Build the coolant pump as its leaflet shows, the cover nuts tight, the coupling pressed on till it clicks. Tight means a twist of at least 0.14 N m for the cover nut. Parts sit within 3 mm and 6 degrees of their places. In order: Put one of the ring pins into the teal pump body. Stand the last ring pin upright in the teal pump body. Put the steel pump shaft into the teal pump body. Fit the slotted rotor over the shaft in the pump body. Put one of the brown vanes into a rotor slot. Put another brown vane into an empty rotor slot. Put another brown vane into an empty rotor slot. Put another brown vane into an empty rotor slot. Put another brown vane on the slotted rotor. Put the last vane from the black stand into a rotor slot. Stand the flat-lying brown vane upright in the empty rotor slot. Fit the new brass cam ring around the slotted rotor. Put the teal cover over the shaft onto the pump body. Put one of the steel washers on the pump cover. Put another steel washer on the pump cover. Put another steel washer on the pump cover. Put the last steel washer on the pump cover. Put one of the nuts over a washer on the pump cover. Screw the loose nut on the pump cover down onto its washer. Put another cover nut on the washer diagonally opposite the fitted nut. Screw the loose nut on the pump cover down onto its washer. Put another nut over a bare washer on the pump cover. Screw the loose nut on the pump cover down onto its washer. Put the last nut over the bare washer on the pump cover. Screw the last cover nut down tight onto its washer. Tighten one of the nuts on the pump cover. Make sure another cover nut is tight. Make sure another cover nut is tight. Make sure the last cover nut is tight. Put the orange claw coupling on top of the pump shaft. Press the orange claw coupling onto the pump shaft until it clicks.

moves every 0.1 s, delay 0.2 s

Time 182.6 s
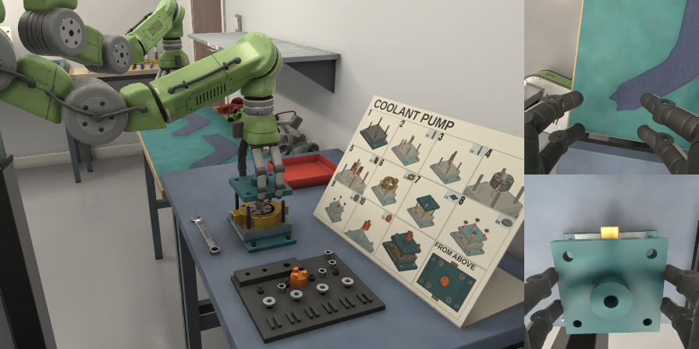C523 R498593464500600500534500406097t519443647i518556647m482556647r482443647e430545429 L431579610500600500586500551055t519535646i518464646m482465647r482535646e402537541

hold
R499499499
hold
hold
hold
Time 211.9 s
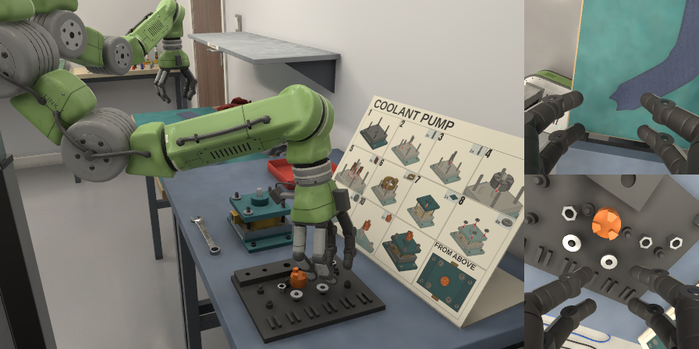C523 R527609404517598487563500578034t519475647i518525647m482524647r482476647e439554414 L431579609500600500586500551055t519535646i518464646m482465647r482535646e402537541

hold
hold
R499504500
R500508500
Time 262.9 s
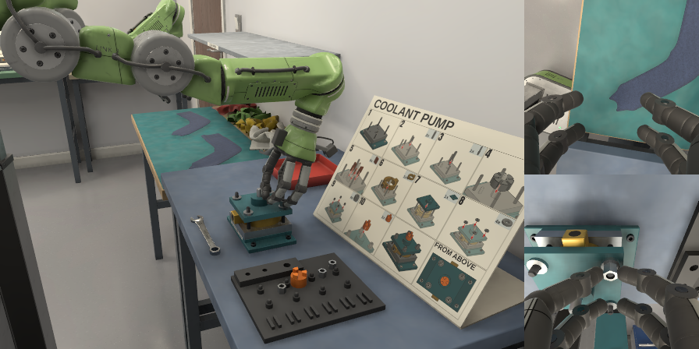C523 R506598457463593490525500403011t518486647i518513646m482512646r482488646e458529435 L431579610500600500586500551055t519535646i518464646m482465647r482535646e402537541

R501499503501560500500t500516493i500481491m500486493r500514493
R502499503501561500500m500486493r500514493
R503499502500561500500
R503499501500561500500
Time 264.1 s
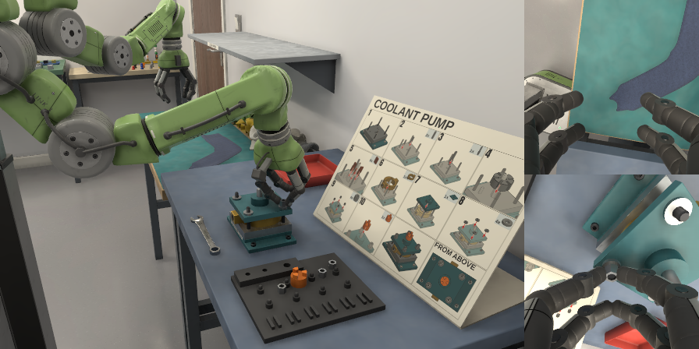C523 R512598461524593528423500564008t519488646i518512645m482506643r482495643e424557421 L431579610500600500586500551055t519535646i518464646m482465647r482535646e402537541

R501500493500560500500
R500499493500561500500
R499499493500561500500
R498500494500561499500
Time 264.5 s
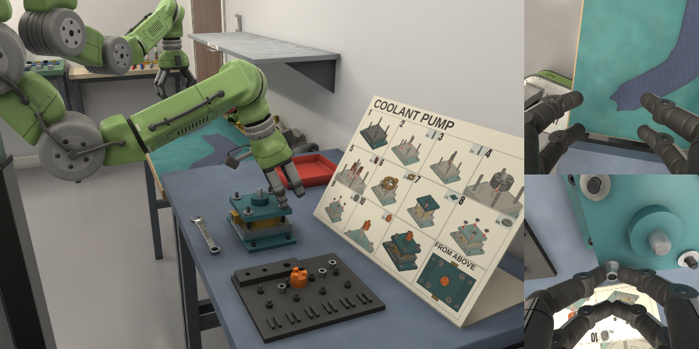C523 R513598458537593500499500600008t519489645i518513645m482506643r482495643e424557425 L431579610500600500586500551055t519535646i518464646m482465647r482535646e402537541

R497500494500561500500
R496499495500559500500
R496499496500552500500
R497499496500543500500
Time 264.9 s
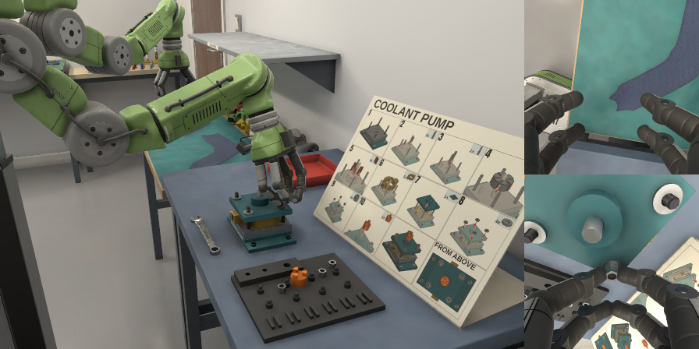C523 R512598455524593472576500565007t519489645i518512645m482506643r482495643e434553433 L431579610500600500586500551055t519535646i518464646m482465647r482535646e402537541

R497499497500533500500
R498499497500525500500
R498500498500514501500t500515493i500480490m500486493r500514493
hold
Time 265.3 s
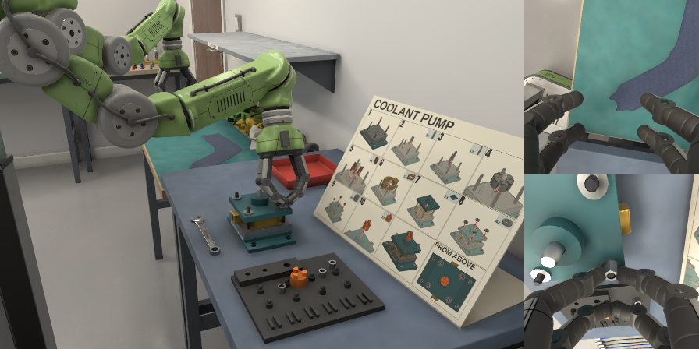C523 R510598454506593463599499513008t519488646i518512645m482506643r482495643e442548438 L431579610500600500586500551055t519535646i518464646m482465647r482535646e402537541

hold
hold
Rt500508497i500489496m500493497r500507497
Rt500499500i500499500m500499500r500501500
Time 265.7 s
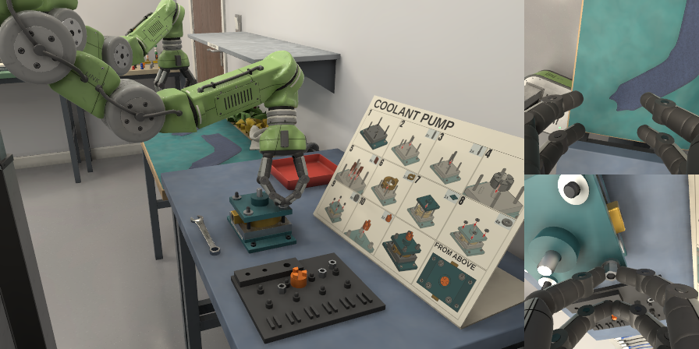C523 R510598454502593462600500505010t518487646i518512645m482506643r482494644e443548438 L431579610500600500586500551055t519535646i518464646m482465647r482535646e402537541

Ri500501500m500501500r500499500
R499501498t500499500i500502500m500501500r500499500
R499501498t500499500i500502500m500502500r500498500
Rt500498500i500502500m500502500r500498500
Rt500492500i500508500m500510501r500490501
R499498499t500493500i500507501m500511502r500488502
R501493495501497500500m500511502r500489502
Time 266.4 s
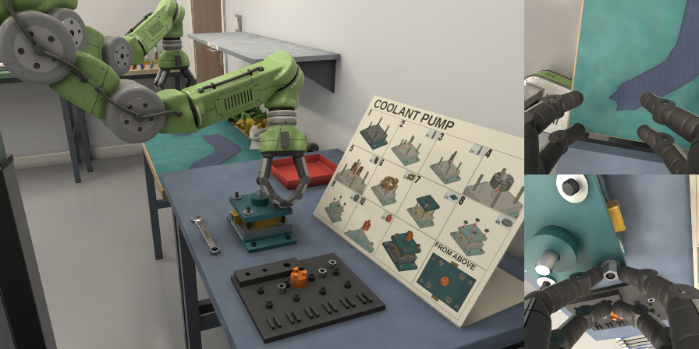C523 R510599454502593462600500505014t518485646i518515645m482509644r482492644e443548438 L431579610500600500586500551055t519535646i518464646m482465647r482535646e402537541

R504489488501492500500m500507502r500493502
R509495478501481500500
R513504469500471500500r500498501
R516511461501462500500
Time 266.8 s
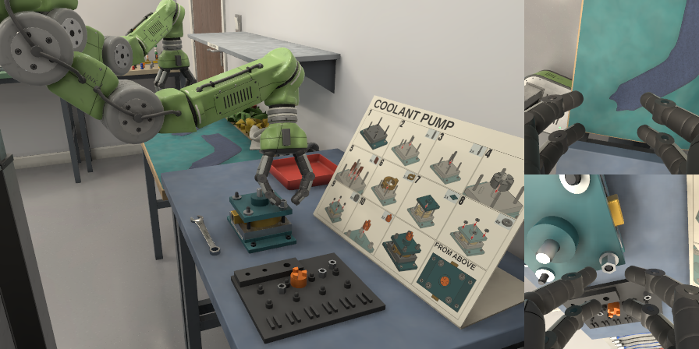C523 R512596451505593463599500513027t518478646i518521646m482520646r482480646e441549435 L431579610500600500586500551055t519535646i518464646m482465647r482535646e402537541

R519513456501456500500i500501500m500501500r500499500
R520514454501454500500
R520513455501454500500
R519512459501458499500
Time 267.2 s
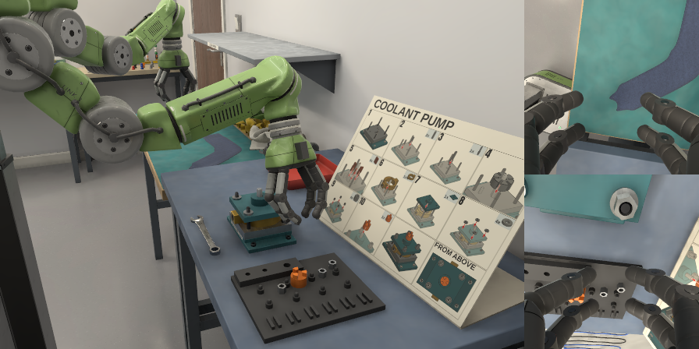C523 R520601435522594473577501564027t518478646i518522646m482522646r482478647e433555425 L431579610500600500586500551055t519535646i518464646m482465647r482535646e402537541

R516511464501463499500
R511514473500471499500
R507515483500479500500
R503510492500489500500
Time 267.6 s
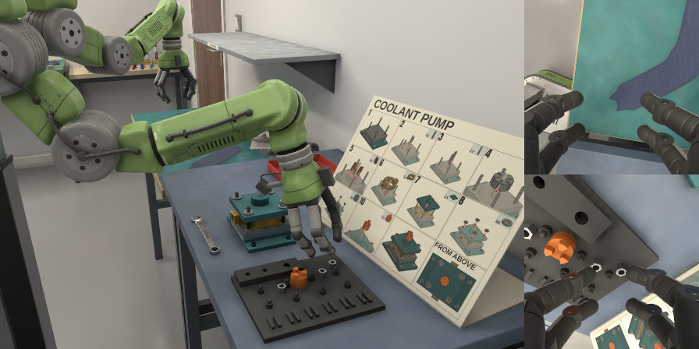C523 R527606420533594490530500596028t518478646i518522646m482522646r482478646e430557417 L431579610500600500586500551055t519535646i518464646m482465647r482535646e402537541

R501503497500496499500
hold
hold
R498504500500499500500
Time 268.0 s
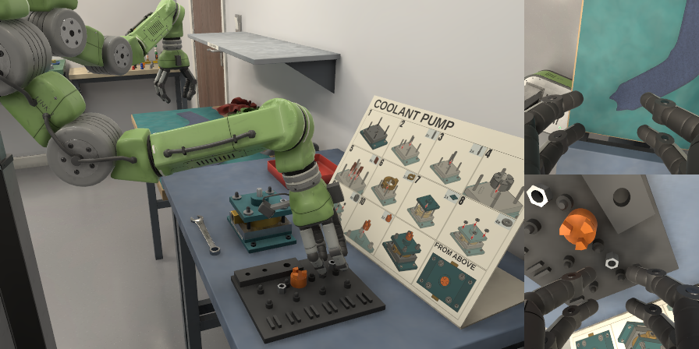C523 R529610417534594495515500599028t518478646i518522646m482522646r482478646e431557416 L431579610500600500586500551055t519535646i518464646m482465647r482535646e402537541

R498508500500498500500
R499510499
R499508499
R499504499
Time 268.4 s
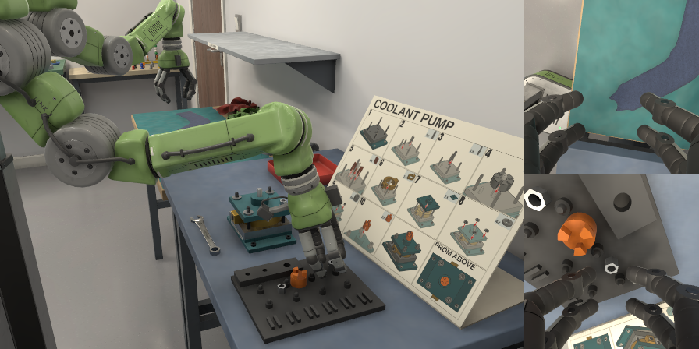C523 R529612418534594495514500599028t518478646i518522646m482522646r482478646e430558416 L431579610500600500586500551055t519535646i518464646m482465647r482535646e402537541

hold
hold
R499499499500499500500t500502500i500498500m500498500r500502500
R500499499500498500500t500507500i500493500m500492500r500508500
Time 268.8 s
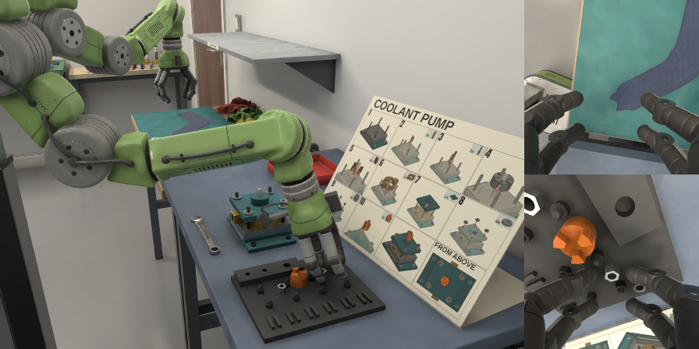C523 R529614417534594495514500599028t518478646i518522646m482522646r482478646e430558416 L431579610500600500586500551055t519535646i518464646m482465647r482535646e402537541

R500500499500499500500t500511500i500489500m500489500r500512500
R499500499500501500500t500503500i500498500m500498500r500502500
Rt500506498i500491497m500491497r500510497
Rt500513494i500480491m500480491r500520491
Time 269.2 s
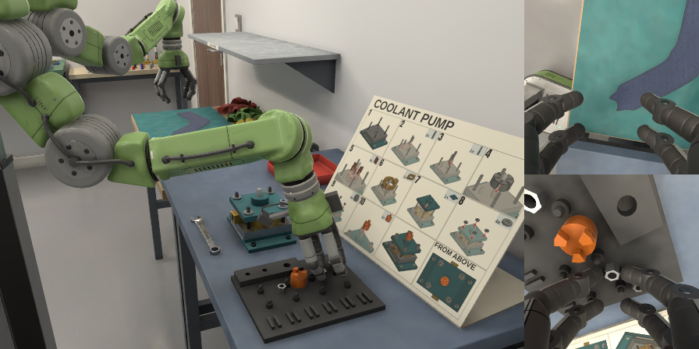C523 R529614417534594496513500599012t518486646i518515646m482514646r482486647e430558416 L431579610500600500586500551055t519535646i518464646m482465647r482535646e402537541

Rt500522490i500469484m500469484r500531484
Rt500521490
R500497499
R500493499i500472485
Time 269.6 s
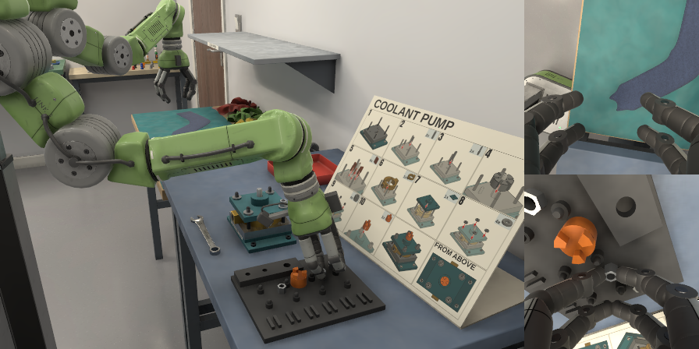C523 R529614417534594495513500599007t518489645i518511645m482505643r482495643e430558416 L431579610500600500586500551055t519535646i518464646m482465647r482535646e402537541

R499489499
R499487499
R499491499
R499496499
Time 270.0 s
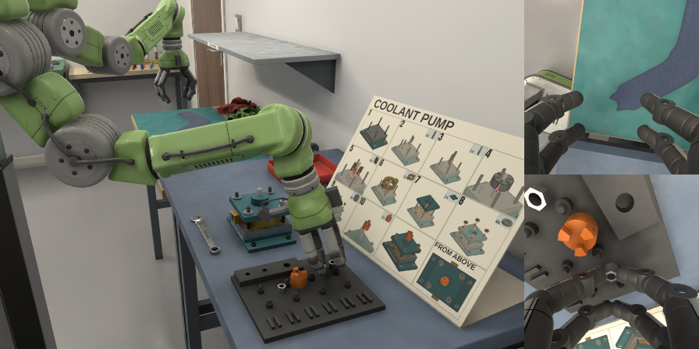C523 R529610417534594495513500599007t518489645i518511645m482505643r482495643e430557416 L431579610500600500586500551055t519535646i518464646m482465647r482535646e402537541

hold
hold
R492491508
R483483517
R472479529
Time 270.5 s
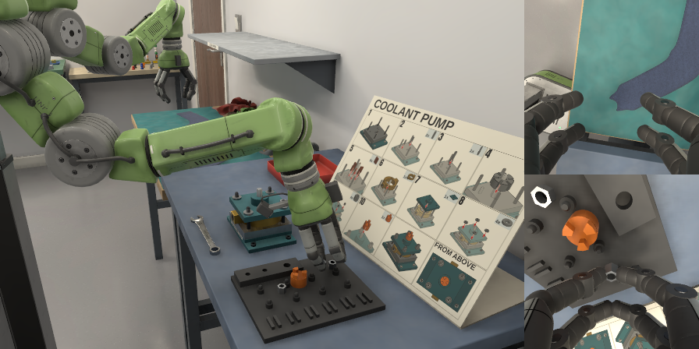C523 R528609417534594495513500599007t518489645i518511645m482505643r482495643e429557416 L431579610500600500586500551055t519535646i518464646m482465647r482535646e402537541

R464481537
R462483538500497500500
R466485534500493501500
R477490523500483501500
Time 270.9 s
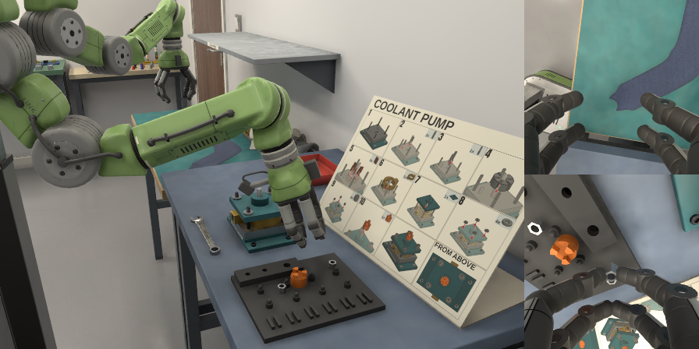C523 R517601430535594495513500599007t518489645i518511645m482505643r482495643e419559418 L431579610500600500586500551055t519535646i518464646m482465647r482535646e402537541

R486494513501472501500
R490496508501463501500
R489495509500458500500
R488494510500456500500
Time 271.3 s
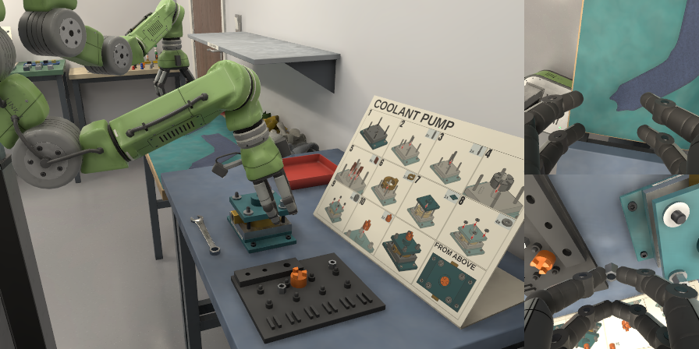C523 R508597440534594506484500599007t518489645i518511645m482505643r482495643e415559417 L431579610500600500586500551055t519535646i518464646m482465647r482535646e402537541

R488494510500454500500
R488494510500455500500
R489494511500454500500
R489494511500454500500
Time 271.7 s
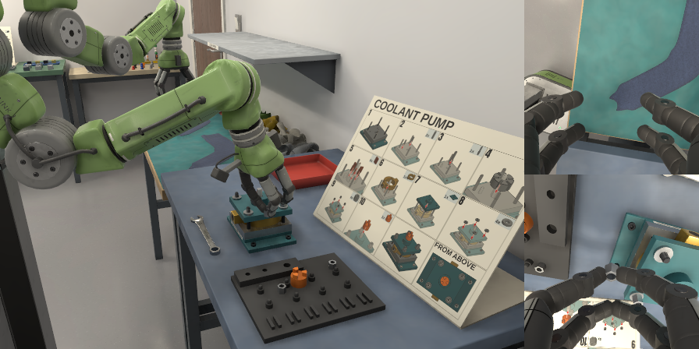C523 R503595445524594524428501569007t518489645i518511645m482505643r482495643e416558417 L431579610500600500586500551055t519535646i518464646m482465647r482535646e402537541

R490494511501455500500
R489494511501455500500
R489494511500454499500
R489494512500454499500
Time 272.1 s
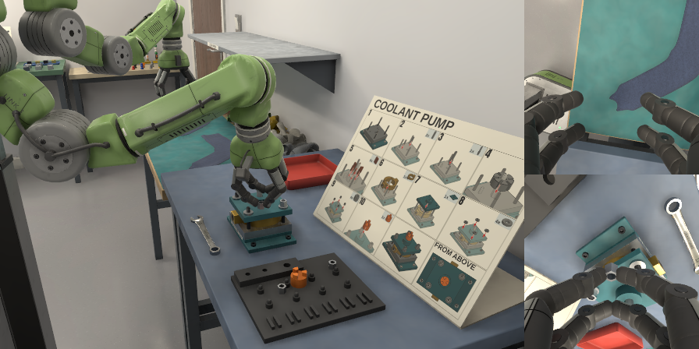C523 R498593450505594534401500512007t518489645i518511645m482505643r482495643e423554418 L431579610500600500586500551055t519535646i518464646m482465647r482535646e402537541

R489494513500455500500
R489494512500455500500
R489495512501455500500
R488496513501454500500
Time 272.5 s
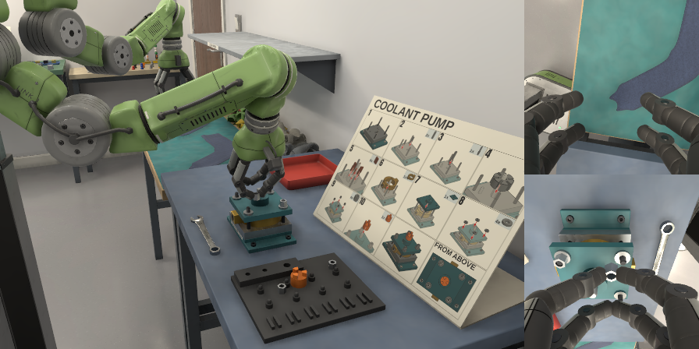C523 R493590455483594530414501449007t518489645i518511645m482505643r482495643e431547421 L431579610500600500586500551055t519535646i518464646m482465647r482535646e402537541

R488496513501454500500
R487497513501455499500
R487498513501455499500
R487501513500455500500
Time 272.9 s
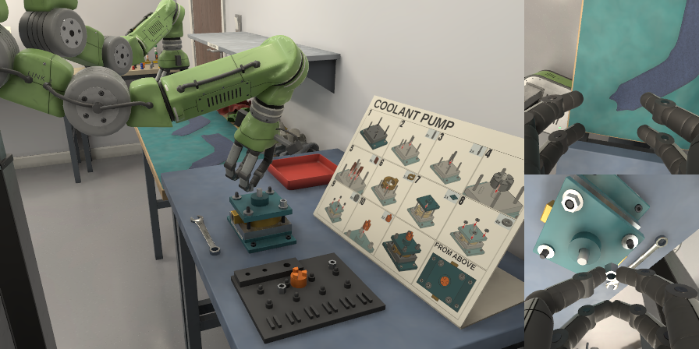C523 R489589461468594514463502407007t518489645i518511645m482505643r482495643e436536427 L431579610500600500586500551055t519535646i518464646m482465647r482535646e402537541

R488503512500456500500
R490507510501461500500
R493509506501467500500
R496510503501475500500
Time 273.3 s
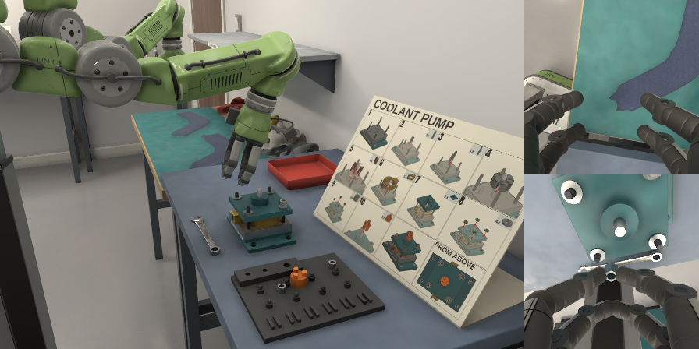C523 R484590466466594493525502403007t518489645i518511645m482505643r482495643e437529434 L431579610500600500586500551055t519535646i518464646m482465647r482535646e402537541

R498509501500482500500
R499506499500490500500
hold
R499499499501500499500
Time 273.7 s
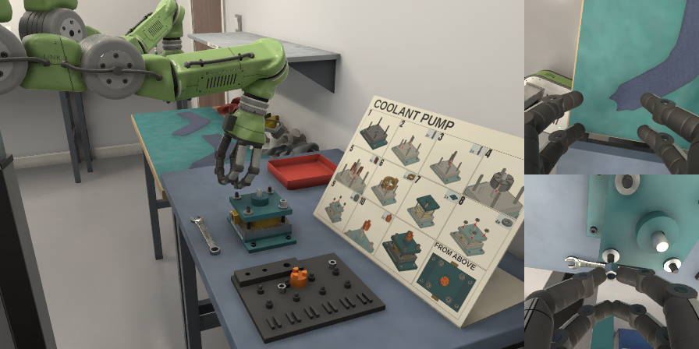C523 R482594467469594482556502417007t518489645i518511645m482505643r482495643e437529436 L431579610500600500586500551055t519535646i518464646m482465647r482535646e402537541

hold
hold
R499501499499500502500
R499503500499500503500
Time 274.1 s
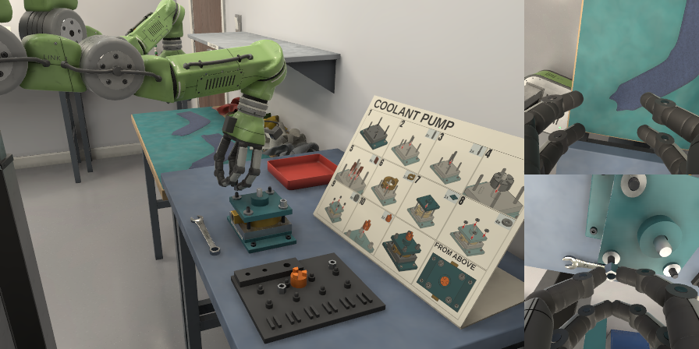C523 R482594467470594483557503418007t518489645i518511645m482505643r482495643e436529436 L431579610500600500586500551055t519535646i518464646m482465647r482535646e402537541

R500503500e507496504
R500503499500500501500e504496502
R499503498e502498501
R498504498
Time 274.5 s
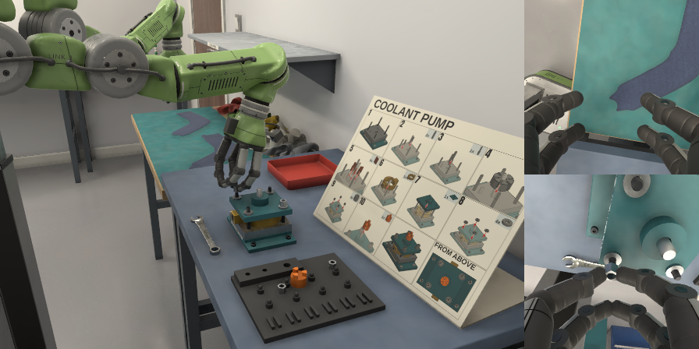C523 R483595467467593481557503418007t518489645i518511645m482505643r482495643e439528437 L431579610500600500586500551055t519535646i518464646m482465647r482535646e402537541

R498503499
R499503499
hold
hold
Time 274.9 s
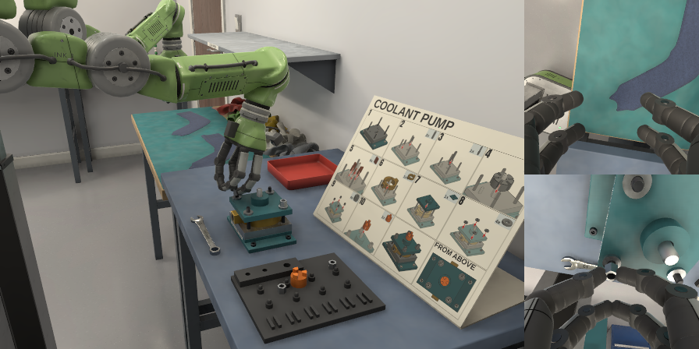C523 R482597467467593481557504418007t518489645i518511645m482505643r482495643e439528437 L431579610500600500586500551055t519535646i518464646m482465647r482535646e402537541

hold
R499500500500506500500i500473486m500479488
R499500500500513500500i500474487m500480489r500521488
R498500501500524500500
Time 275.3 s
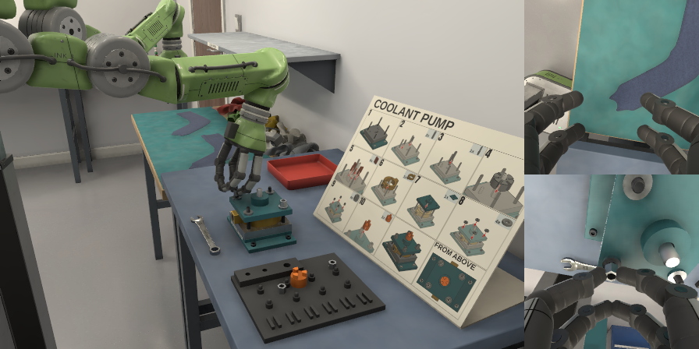C523 R482597467467593482554503416007t518489645i518512645m482505643r482495643e439529437 L431579610500600500586500551055t519535646i518464646m482465647r482535646e402537541

R498500501500534500500
R499500502500546500500t500518490r500520489
R500500503501553500500
R500500503501556500500
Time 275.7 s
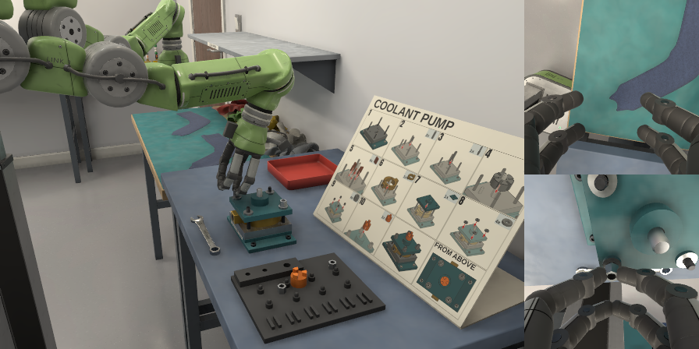C523 R482597469462593499511503401007t518489645i518512645m482505643r482495643e437534433 L431579610500600500586500551055t519535646i518464646m482465647r482535646e402537541

R501500503500556500500
R502500502500557500500
R503500502500557500500
R503500501501557500500
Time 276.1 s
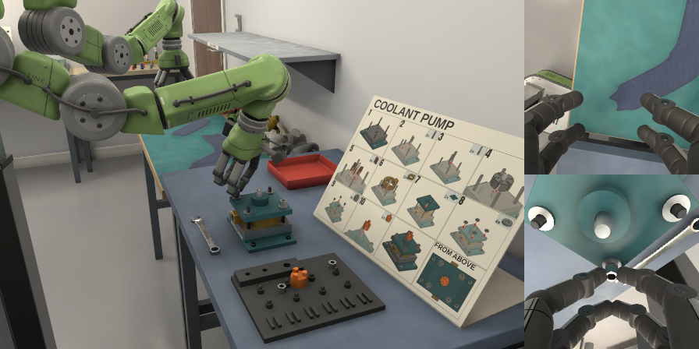C523 R483597472474593526436503424007t518489645i518512645m482505643r482495643e428546425 L431579610500600500586500551055t519535646i518464646m482465647r482535646e402537541

R504500500501556500500
R504500499500557500500
R504500498500557500500t501518491i500475487m500481490r500519489
R504500497500557499500
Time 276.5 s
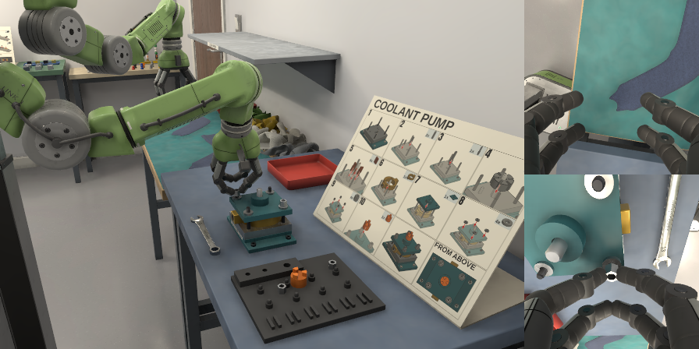C523 R485597473501593537400503495007t518489645i518512645m482505643r482495643e415554420 L431579610500600500586500551055t519535646i518464646m482465647r482535646e402537541

R504500496500557499500
R503500495500557499500
R502501494500557500500
R501501494500557500500
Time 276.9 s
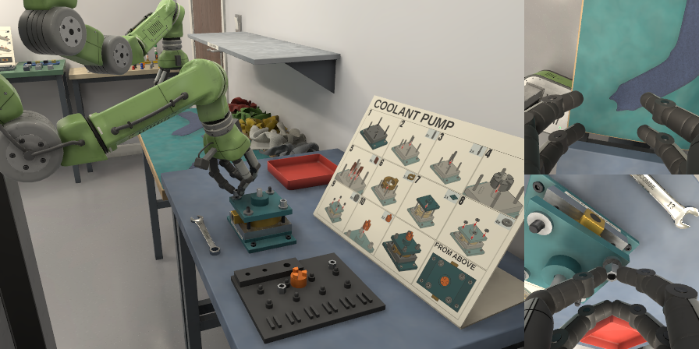C523 R488597472528593525428503569007t519489645i518512645m482505643r482495643e406556416 L431579610500600500586500551055t519535646i518464646m482465647r482535646e402537541

R501501494500557500500
R500500493499557500500
R498500493499556500500
R497500494500557500500
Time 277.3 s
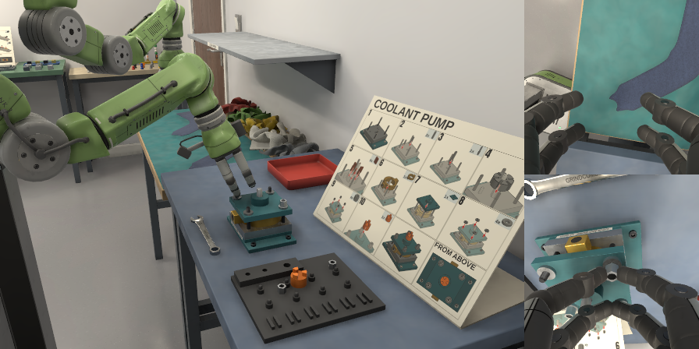C523 R489597469537593497501503600007t519490645i518513645m482505643r482495643e410556420 L431579610500600500586500551055t519535646i518464646m482465647r482535646e402537541

R497500495500557500500
R496500495500557500500i500473486m500481489
R495500496500556500500
R495500497500556501500
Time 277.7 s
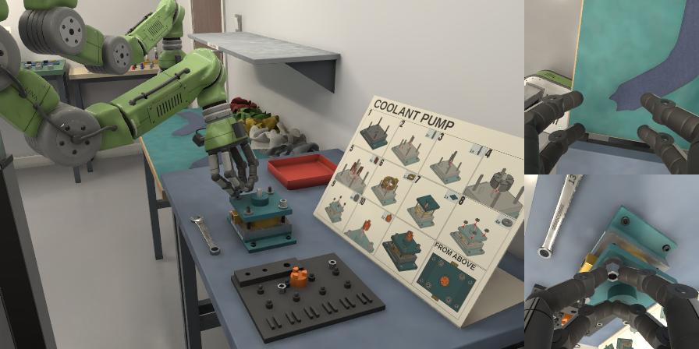C523 R488597467523593470574503568007t519490645i518513645m482505643r482495643e419553431 L431579610500600500586500551055t519535646i518464646m482465647r482535646e402537541

R495500498500552501500
R497500498500534500500
R498500499500513500500
hold
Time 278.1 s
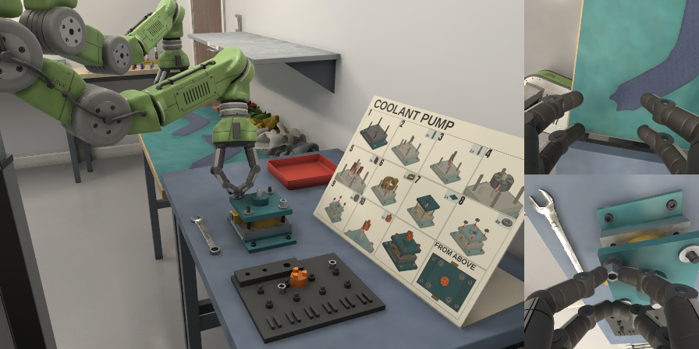C523 R485597466499593462600503505007t519489645i518512645m482505643r482495643e429548438 L431579610500600500586500551055t519535646i518464646m482465647r482535646e402537541

hold
Rt499513494i500479490m500485492r500515492
R499500499500497500500t500504499i500493498m500495498r500505498
R500500499500492500500t500499500i500501500m500501500r500499500
